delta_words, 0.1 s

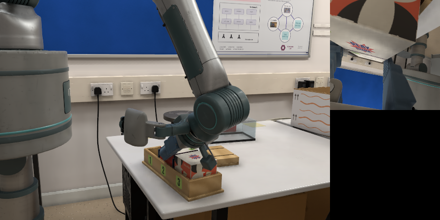R 6 246 681, -39 59 71, -88 -1 -47, 90. Camera 318, 0 20 98, 100 0 0

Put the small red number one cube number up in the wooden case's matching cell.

R right 6 up 24 near 2 ccw 1
